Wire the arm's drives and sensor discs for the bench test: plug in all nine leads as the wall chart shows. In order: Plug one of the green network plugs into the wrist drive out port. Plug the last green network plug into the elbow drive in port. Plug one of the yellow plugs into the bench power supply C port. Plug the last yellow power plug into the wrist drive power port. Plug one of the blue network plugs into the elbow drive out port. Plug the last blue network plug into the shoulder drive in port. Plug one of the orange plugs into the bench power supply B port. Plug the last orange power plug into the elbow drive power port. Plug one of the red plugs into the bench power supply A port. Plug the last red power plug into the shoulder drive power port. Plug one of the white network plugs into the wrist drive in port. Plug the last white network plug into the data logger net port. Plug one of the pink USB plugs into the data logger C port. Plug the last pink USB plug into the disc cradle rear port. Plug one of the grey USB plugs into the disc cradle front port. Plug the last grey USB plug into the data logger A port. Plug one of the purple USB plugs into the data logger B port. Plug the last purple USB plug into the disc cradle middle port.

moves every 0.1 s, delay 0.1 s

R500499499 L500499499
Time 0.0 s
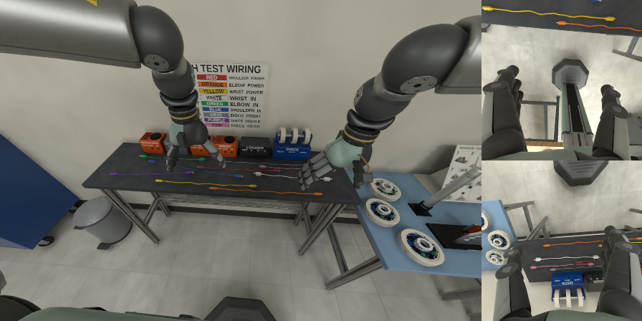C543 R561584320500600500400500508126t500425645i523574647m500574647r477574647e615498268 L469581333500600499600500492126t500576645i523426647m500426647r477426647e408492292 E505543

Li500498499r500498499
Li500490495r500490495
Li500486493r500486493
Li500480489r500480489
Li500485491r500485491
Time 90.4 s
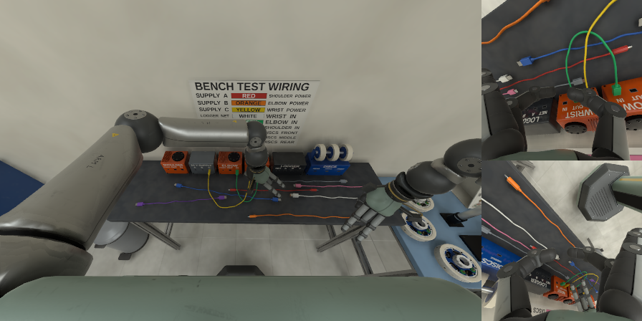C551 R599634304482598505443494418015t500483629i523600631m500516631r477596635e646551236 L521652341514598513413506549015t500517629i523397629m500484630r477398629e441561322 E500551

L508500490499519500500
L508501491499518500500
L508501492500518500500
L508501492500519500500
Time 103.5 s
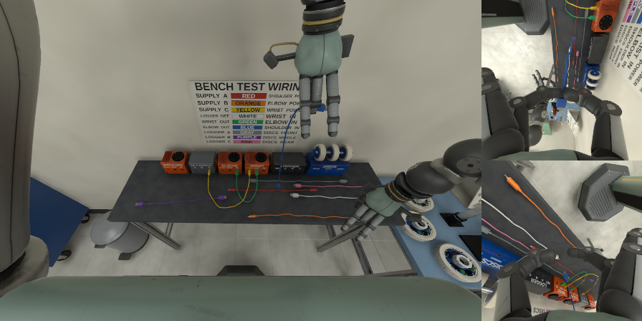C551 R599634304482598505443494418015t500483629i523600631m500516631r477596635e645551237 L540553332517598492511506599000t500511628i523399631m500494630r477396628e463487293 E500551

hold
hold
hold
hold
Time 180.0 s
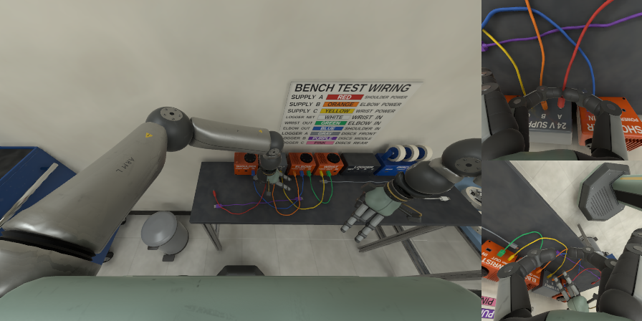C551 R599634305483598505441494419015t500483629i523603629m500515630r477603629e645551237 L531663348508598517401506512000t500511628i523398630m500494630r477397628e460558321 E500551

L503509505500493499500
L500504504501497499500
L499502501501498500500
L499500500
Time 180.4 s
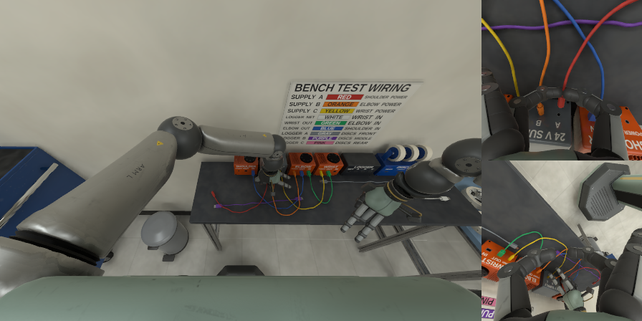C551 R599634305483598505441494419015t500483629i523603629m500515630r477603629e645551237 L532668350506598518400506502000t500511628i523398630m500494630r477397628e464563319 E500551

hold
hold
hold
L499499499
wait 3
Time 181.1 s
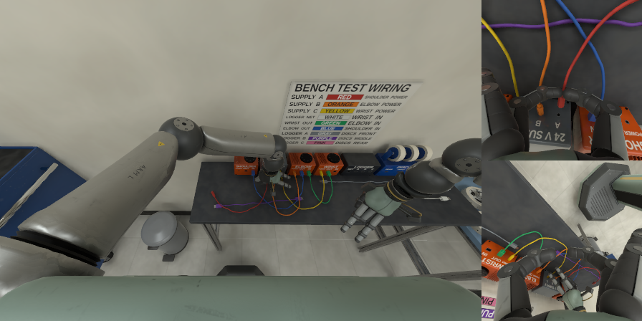C551 R599634305483598505441494419015t500483629i523603629m500515630r477603629e645551237 L533668350506598518400506502000t500511628i523398630m500494630r477397628e465563318 E500551

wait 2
L499499500
hold
L499499499
hold
Re500507501 L500499501499500500500
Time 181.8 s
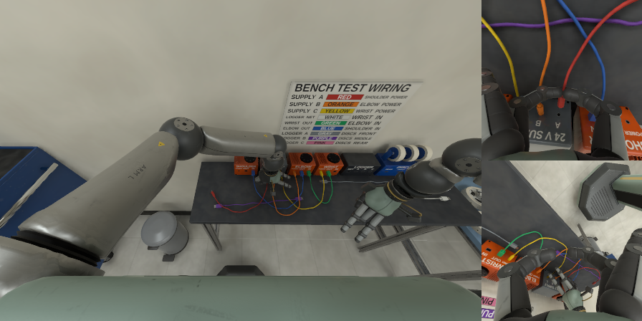C551 R599634305483598505441494419015t500483629i523603629m500515630r477603629e645551237 L533668351506598518400506502000t500511628i523398630m500494630r477397628e465563318 E500551

L500498506497501500500
L500498511497501500500
L500497513497501499500
L500499511
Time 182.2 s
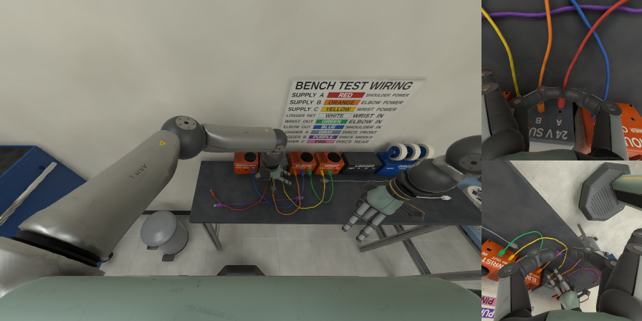C551 R599632305483598506441494419015t500483629i523603629m500515630r477603629e645551237 L533666354506599514400506502000t500511628i523398630m500494630r477397628e467562318 E500551

L499498509
L499498506
L498498505
L498498505
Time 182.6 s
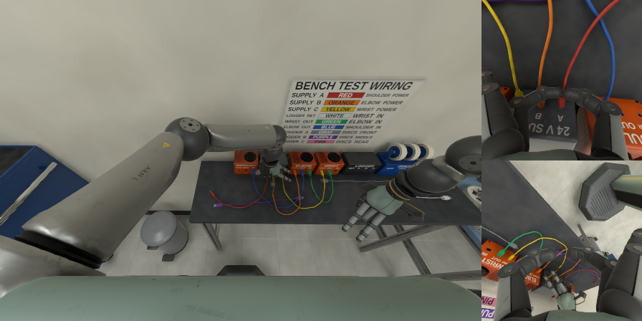C551 R599632305483598506441494419015t500483629i523603629m500515630r477603629e645551237 L534665358507599513400506503000t500511628i523398630m500494630r477397628e469563317 E500551

Lr500497497
hold
hold
hold
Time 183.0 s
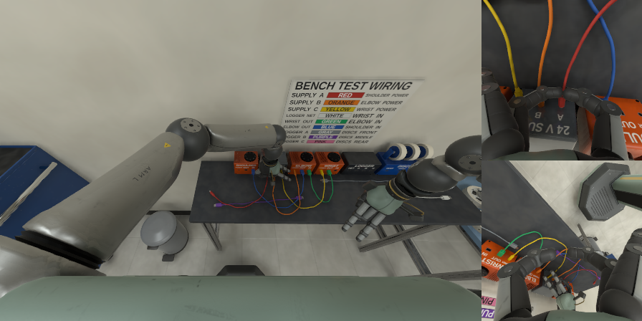C551 R599632305483598505441494419015t500483629i523603629m500515630r477603629e645551237 L533665358507599513400507503000t500511628i523398630m500494630r477395627e469563318 E500551

hold
L498499506502500500500
L497499508503500500500
L498497509499498500500
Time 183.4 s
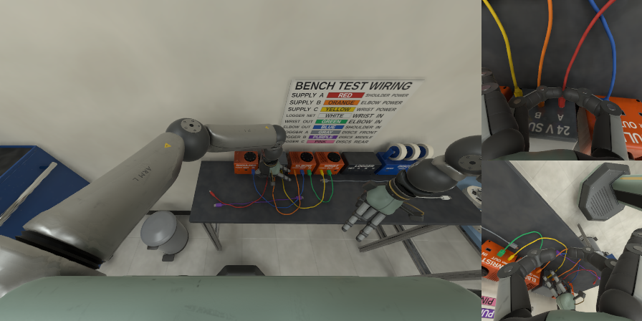C551 R599632305483598506441494419015t500483629i523603629m500515630r477603629e645551238 L534666359507599514400506503000t500511628i523398630m500494630r477395627e469563318 E500551

L498495510495497500500
L497496510498501500500
L496499507502505500500
L496498507503502500500
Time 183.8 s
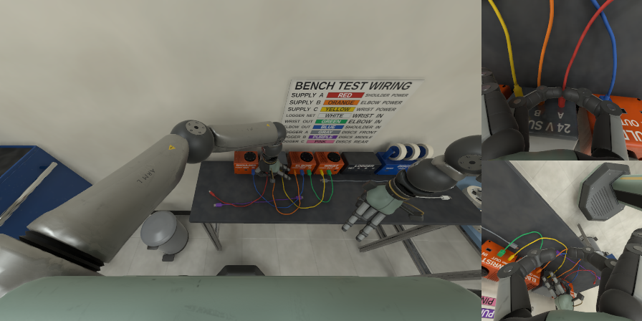C551 R599632305483598505441494419015t500483629i523603629m500515630r477603629e645551238 L533665360507599510400506504000t500511628i523398630m500494630r477395627e472563317 E500551

L497498507503498500500
hold
hold
L497498504501499500500
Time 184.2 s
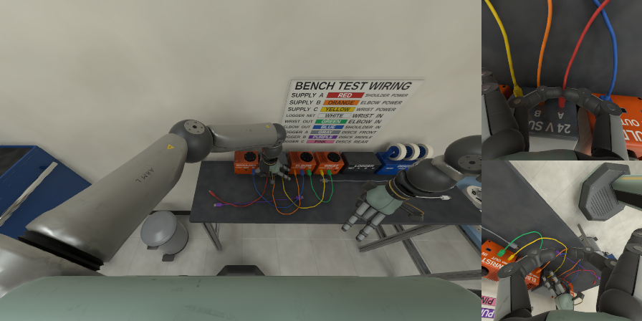C551 R599632305483598506441494419015t500483629i523603629m500515630r477603629e645551238 L534666360507599512400506504000t500511628i523398630m500494630r477395627e471563317 E500551

L498498501
L498498498
L498498496
L498498496
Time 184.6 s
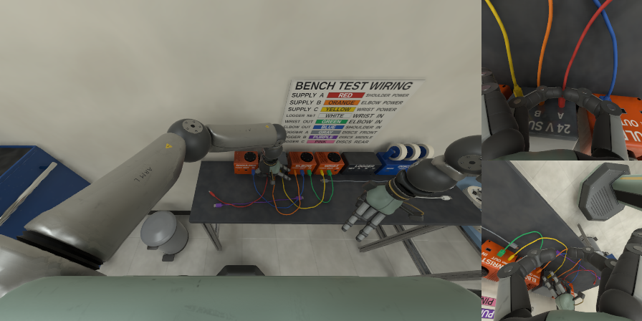C551 R599632305483598505441494419015t500483629i523603629m500515630r477603629e645551237 L533665359506599513400506503000t500511628i523398630m500494630r477395627e470563317 E500551

hold
hold
Rt500498500m500502500 Lt500502501i500499499m500494500r500502502
Lt500507501m500489500
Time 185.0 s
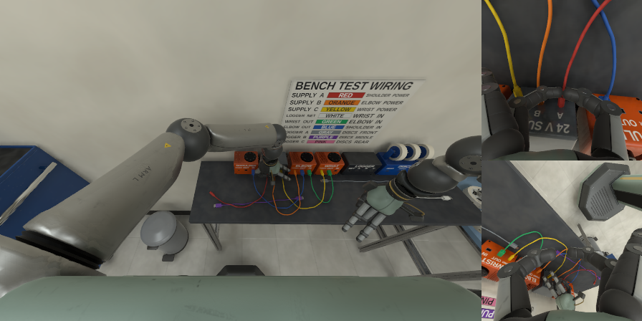C551 R599632305483598505441494419015t500483629i523603629m500515630r477603629e645551237 L533665359506599513400506503000t500511628i523398630m500494630r477395627e469563317 E500551

Lt500509501m500487500r500502502
Lm500492500
Lt500503500m500498500
hold
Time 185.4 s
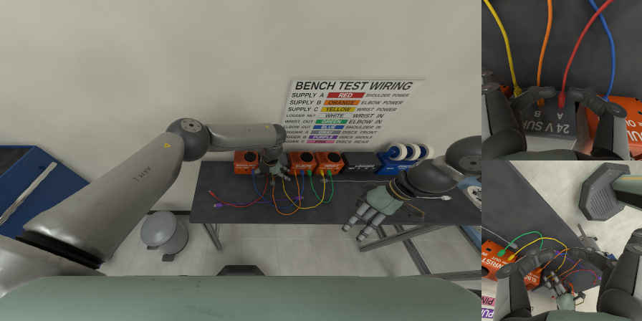C551 R599632305483598505441494419019t500481629i523603629m500517630r477603629e645551237 L533665359506599513400506503018t500518629i523398630m500483630r477397629e469563317 E500551

L499496498501500500500t500499500
L499489498502500500500m500501500
L494481493503502500500
L486475483503505500500
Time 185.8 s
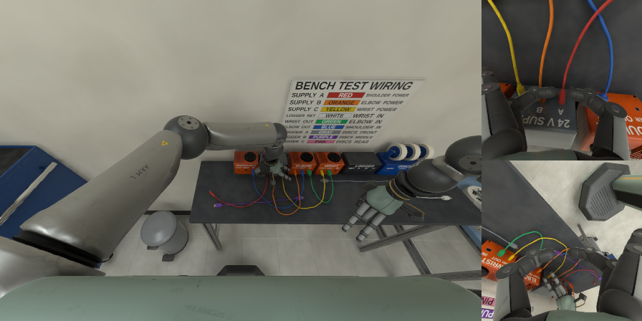C551 R599632305483598505441494419019t500481629i523603629m500517630r477603629e645551237 L533662358506599515400506503016t500518629i523398630m500484630r477397629e468561317 E500551

R494499500 L478473474502509500500e465478511
R485501502 L470475468501512500500e457476509
R473503505 L463481468500512500500e456481507
R461505509500501500500 L458485473499511500500
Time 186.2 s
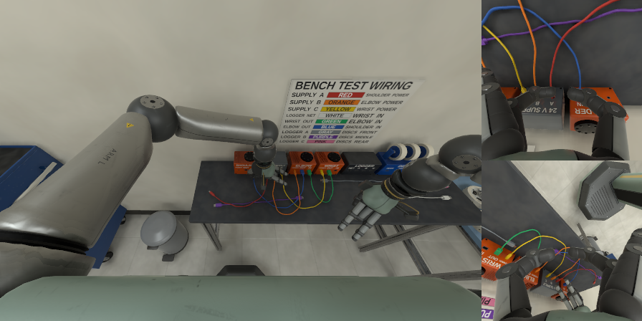C551 R595633306483598505441494419019t500481629i523603629m500517630r477603629e645551239 L523652347509598517402506518016t500518629i523398630m500484630r477397629e452552322 E500551

R452506511 L453490478499511500500
R448506512501501500500 L451492482499510500500
R447507512 L450493483499509501500
R446507512500501500500 L449493484500509501500e452489490
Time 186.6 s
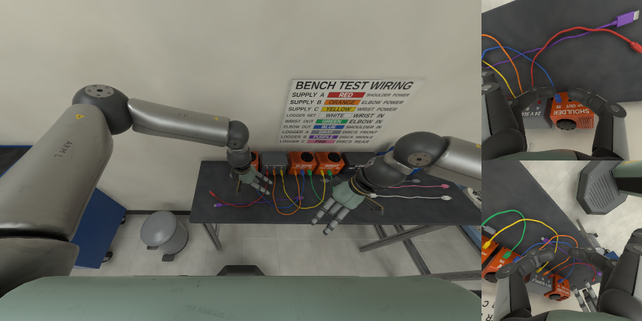C551 R575635311483598506440494420019t500481629i523603629m500517630r477603629e643550258 L503647338512598515406506533016t500518629i523398630m500484630r477397629e430547322 E500551

R445507511500501501500 L448493483500509500500e451490486
R445507512e468501556 L449493483499509500500e449491482
R446507512501501500500 L449494483499509500500
R447506512 L449493484500508500500
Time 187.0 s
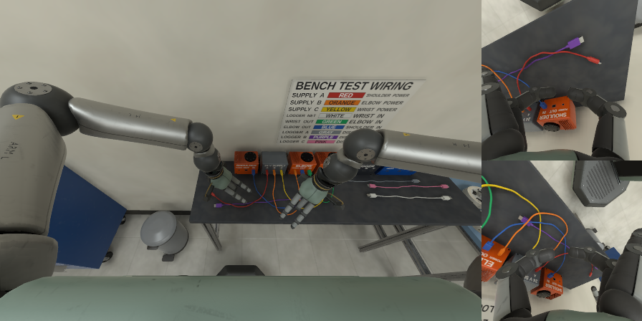C551 R551639316483598506439494421019t500481629i523603629m500517630r477603629e632551283 L482644331514598513411506546016t500518629i523398630m500484630r477397629e408543316 E500551

R446507512500501501500 L449493483500508501500
R447507512 L450493484500509501500
R447507512501501500500e451506538 L450493484499509500500e455496461
R447507512501501500500e449504533 L451493484499509500500e459496458
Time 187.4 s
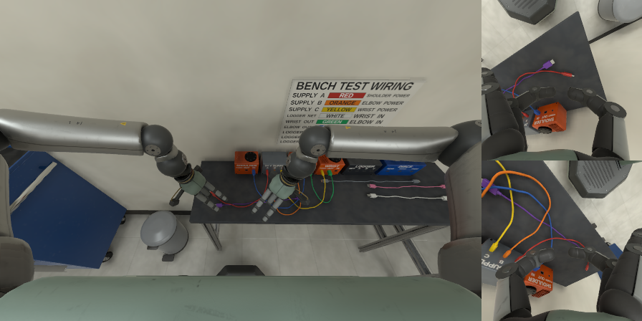C551 R528643322483598506438494422019t500481629i523603629m500517630r477603629e613554303 L460642324515598512418506557016t500518629i523398630m500484630r477397629e386541303 E500551

R447507512 L451493483500509500500
R448507511500501500500 L450493483500508501500
R448507511 L450493483500508501500
R448507512501501501500 L451493483499509501500
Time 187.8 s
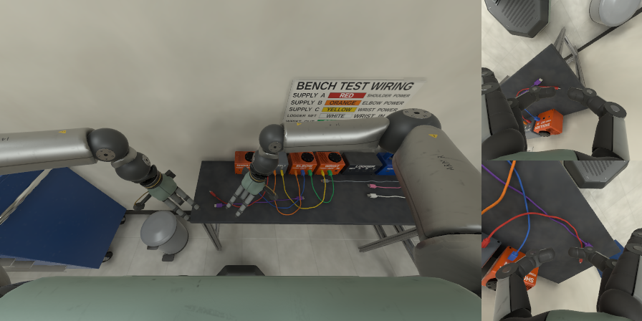C551 R505646328484599506437494423019t500481629i523603629m500517630r477603629e591557316 L438638318517598510426506567016t500518629i523398630m500484630r477397629e368541281 E500551

R449509512501501501500 L451493484499509501500
R449511512e448507507 L451492484500509501500
R452516511501501500500e449509503 L453493484500509500500
R457525510e452514499 L455493484500508500500
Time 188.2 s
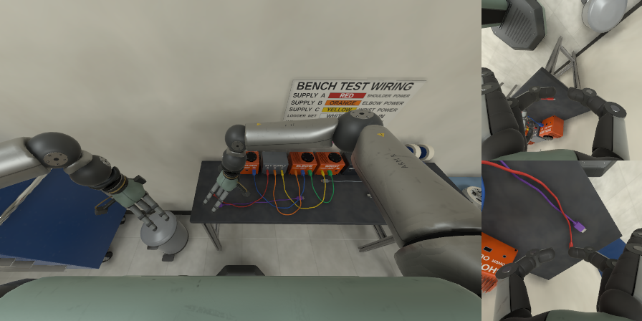C551 R482651333483598506436494424019t500481629i523603629m500517630r477603629e568560321 L417636311518598507436506577016t500518629i523398630m500484630r477397629e357547257 E500551

R469527507 L463494487500507501500
R481519505 L474495491500505501500
R492511502 L486497494499503501500
R498505501 L496498497
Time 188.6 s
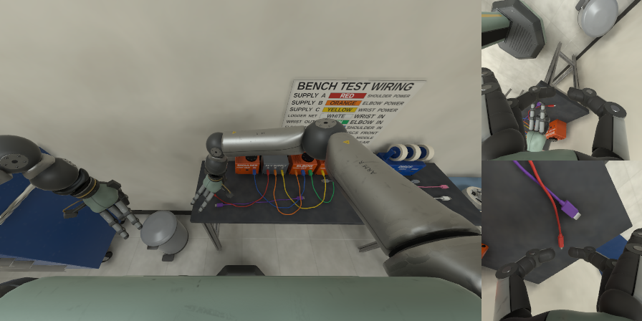C551 R470661337484598507435494424019t500481629i523603629m500517630r477603629e552566320 L403634307519598506443506582016t500518629i523398630m500484630r477397629e356552240 E500551

R500501500500501501500
hold
hold
L500499499
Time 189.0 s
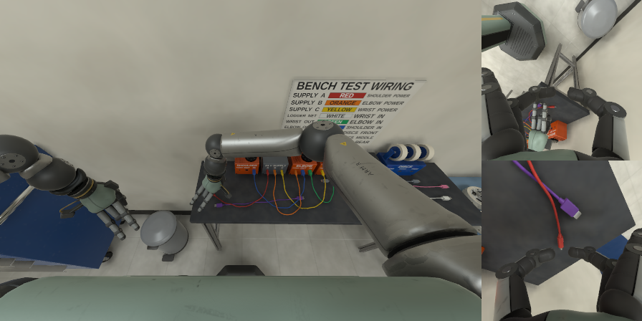C551 R469662337483598507435494425019t500481629i523603629m500517630r477603629e551567320 L402634306518598505444506583016t500518629i523398630m500484630r477397629e355552240 E500551

hold
hold
L502499499
R503499499 L503499500
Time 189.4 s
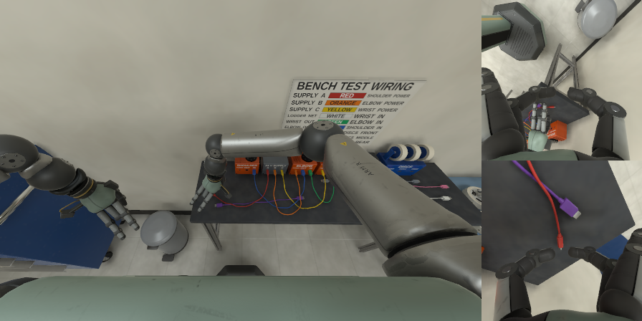C551 R469662337483598507435494425019t500481629i523603629m500517630r477603629e551567320 L401634306518598505444506583016t500518629i523398630m500484630r477397629e355552240 E500551

L503499500
hold
hold
R501507497t500501500m500499500
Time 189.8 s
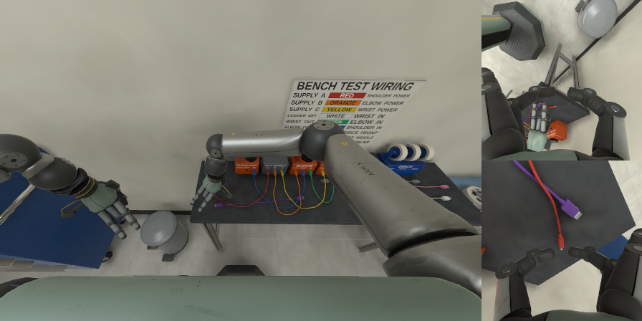C551 R469662337483598507435494425019t500481629i523603629m500517630r477603629e551567320 L402634307518598505444506583016t500518629i523398630m500484630r477397629e355552240 E500551

R502516496t500502499m500498499
R503521496501501500500t500505498i500498502m500494497r500497502
R503521498t500501500i500499500m500499500r500499500
R502518498
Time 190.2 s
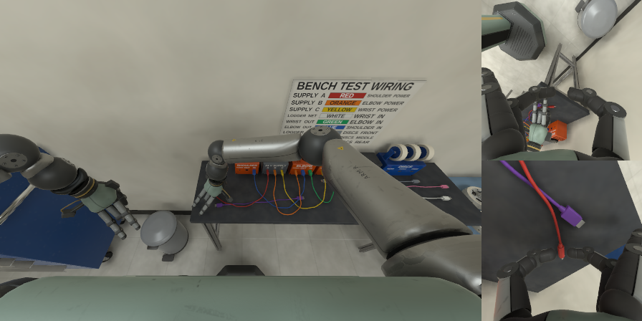C551 R470669336483598507434494425013t500483628i523602630m500514629r477601630e551570319 L402634307518598505444506583016t500518629i523398630m500484630r477397629e355552240 E500551

R501511499i500502498r500502498
R501505499r500501499
Ri500502498
Ri500502498
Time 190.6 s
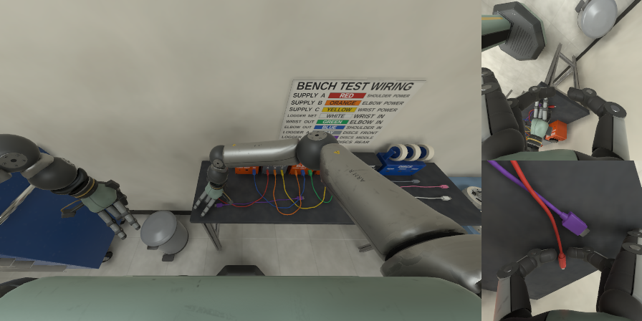C551 R470673336483598508434495425014t500483628i523600631m500515630r477602629e550574318 L402634307518598505444506583016t500518629i523398630m500484630r477397629e355552240 E500551

Rt500498502i500503497 L501499499
Rt500500502i500503497m500499501r500501500
R500501499t500504501m500496500
R499501499m500495500
Rm500495500
R500501499t500503501m500495500
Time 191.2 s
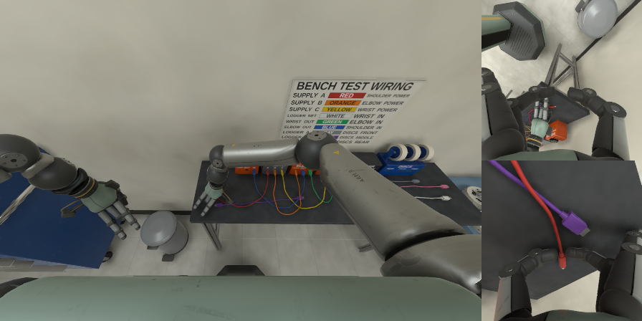C551 R470673336483598508434495425009t500486628i523600632m500512630r477603628e550574318 L402634307518598505444506583016t500518629i523398630m500484630r477397629e355552240 E500551

Rm500496500
Rt500503501m500496500
Rt500499500m500498499
Rt500503498i500500499m500492495r500497502
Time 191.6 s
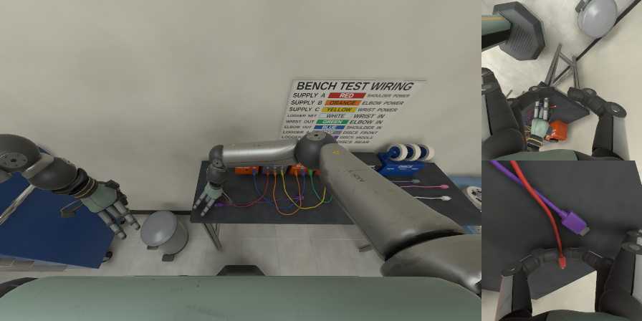C551 R469673336483598508434494425002t500488628i523600632m500508630r477603629e550574318 L402634307518598505444506583016t500518629i523398630m500484630r477397629e355552240 E500551

Rt500507496i500497502m500487492r500494505
Rt500508496i500494505m500486491r500494505
Ri500493505r500494505
Rt500508496i500493506m500487492r500494505
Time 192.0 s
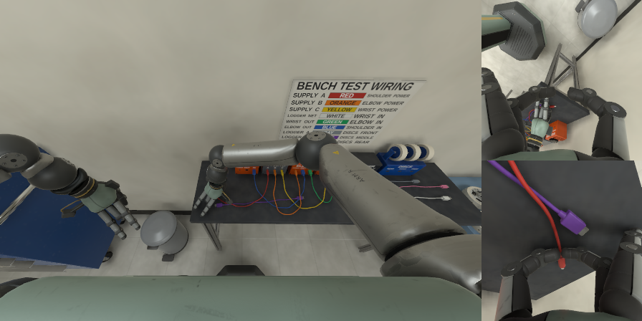C551 R469673336483598507434494425000t500489627i523598633m500506629r477598633e550574318 L402634307518598505444506583016t500518629i523398630m500484630r477397629e355552240 E500551

Ri500492506r500493505
Ri500494505m500486492r500493505
hold
Ri500492506r500495503
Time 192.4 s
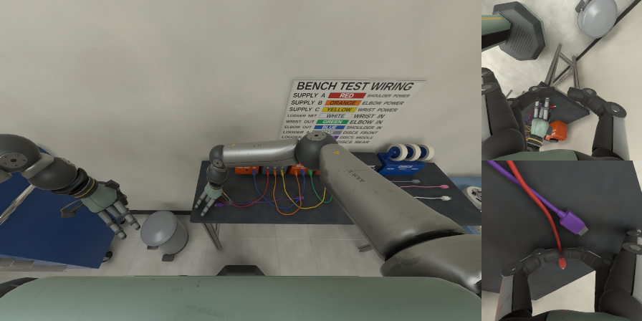C551 R469673336483598507434493425000t500489628i523598634m500507630r477591639e550574318 L402634307518598505444506583016t500518629i523398630m500484630r477397629e355552240 E500551

hold
R502501500501501499500
Rt500509495i500492506m500486491r500497502
hold
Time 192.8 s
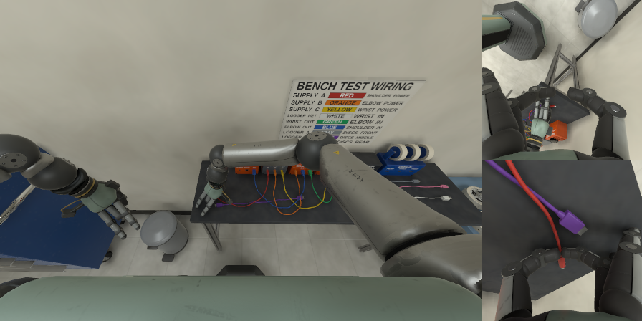C551 R469673336482598506434493425000t500489628i523596635m500506630r477587641e550574318 L402634307518598505444506583016t500518629i523398630m500484630r477397629e355552241 E500551

R502500501
R503493501
R503483501501501499500r500499500
R506470502501506499500t500507496m500488492
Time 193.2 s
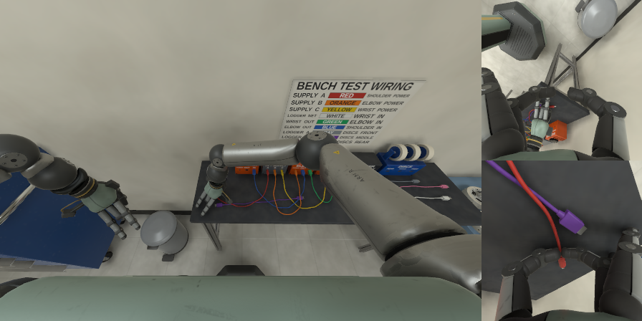C551 R470672336483598506434493426000t500489628i523593637m500506630r477586642e550573319 L402634307518598505444506583016t500518629i523398630m500484630r477397629e355552241 E500551

R511462502501512500500t500505498m500492496r500499500e510479506
R516467504501516500500t500504498r500497502
R518477505500518500500t500505498m500491495r500496502
R520486506500519500500t500507496m500489493
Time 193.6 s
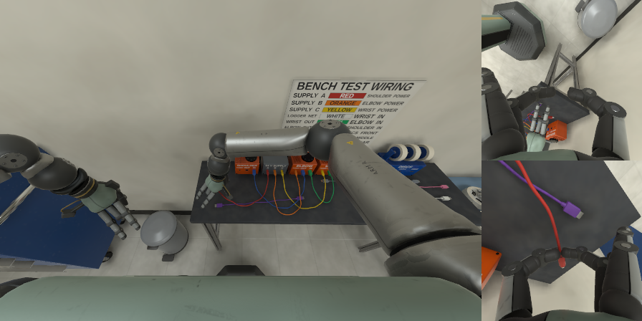C551 R474659338484598510423494437000t500489629i523589640m500506631r477584642e555566321 L402634307518598505444506583016t500518629i523398630m500484630r477397629e355552240 E500551

R521493506500519500500t500504498m500493496r500499500
R521498507500519500500r500498500e512499500
R523501508500519500500r500498501e510493501
R524504510500519500500r500497501e510494501
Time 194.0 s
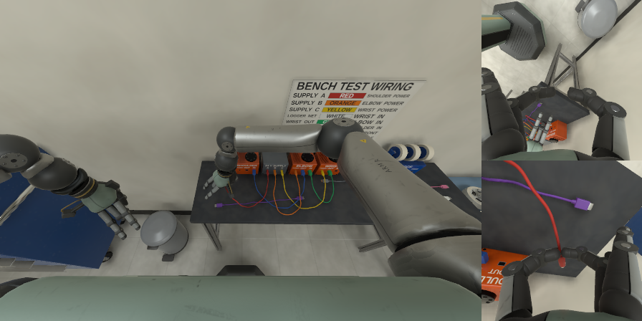C551 R482655341488598514408494461000t500489629i523589640m500507631r477581644e562565321 L402634307518598505444506583016t500518629i523398630m500484630r477397629e355552240 E500551

R525509511500519500500t500505497m500491495e512503499
R525513513500518500500t500504498m500493496e511508498
R524515515500516500500
R516514513500511500500
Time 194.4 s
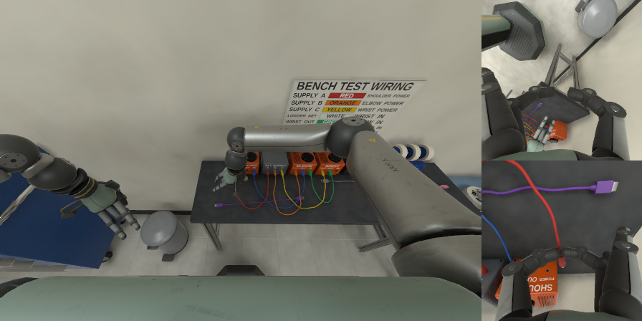C551 R493659346492598516401494489000t500489629i523589640m500507631r477577645e567565321 L402634307518598505444506583016t500518629i523398630m500484630r477397629e355552240 E500551

R509511510500506501500
R504507505
R502504501501501500500
hold
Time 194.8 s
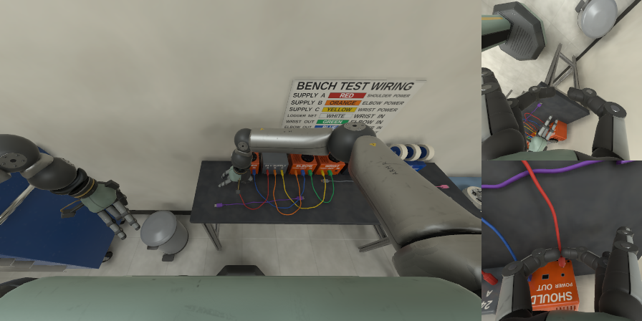C551 R497664351493598517400493500000t500489629i523589640m500507631r477577645e569568320 L402634306518598505444506583016t500518629i523398630m500484630r477397629e355552240 E500551

R501499499
hold
hold
hold
R502499504
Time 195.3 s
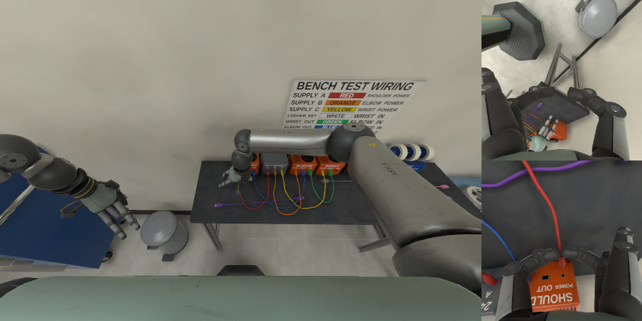C551 R497664351494598517400493501000t500489629i523589640m500507631r477577645e569568320 L402634306518598505444506583016t500518629i523398630m500484630r477397629e355552240 E500551

R502498509
R502498513
R502498513
R502498511501500500500
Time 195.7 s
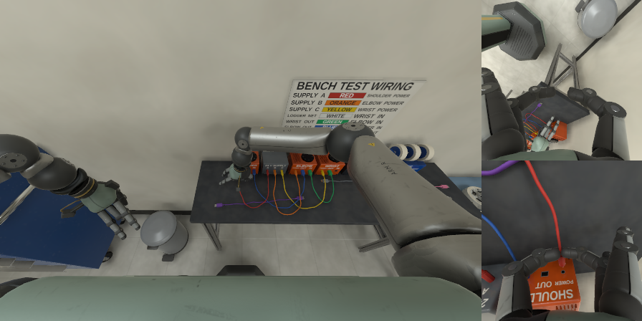C551 R497664355494598517400493501000t500489629i523589640m500507631r477577645e568568320 L402634306518598505444506583016t500518629i523398630m500484630r477397629e355552240 E500551

R501498508
R501499506
R501498506i500502499m500494497r500503499
Ri500504497r500507497
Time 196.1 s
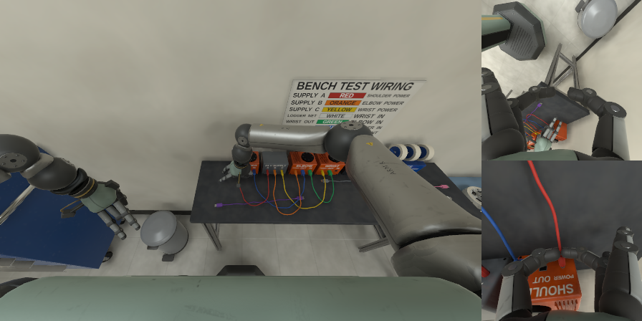C551 R498664359494598518400494500000t500489629i523589640m500507631r477577645e567568320 L402634307518598505444506583016t500518629i523398630m500484630r477397629e355552240 E500551

R501499504i500505496r500509496
Rm500493496r500507496
Rt500505497m500492495
R501498504t500504498i500505496m500494496r500504498
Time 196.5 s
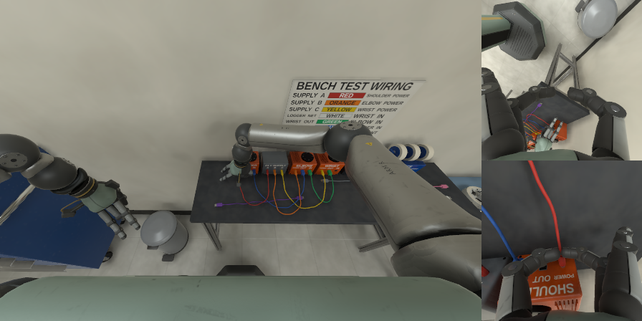C551 R498664360494598518400494500000t500489629i523590640m500507631r477586642e567568320 L402634307518598505444506583016t500518629i523398630m500484630r477397629e355552241 E500551

R501498506503500500500i500507495r500505497
R501497508m500493496
R502496510499499501500
R502495511495498501500t500505497i500502498m500492495r500499500
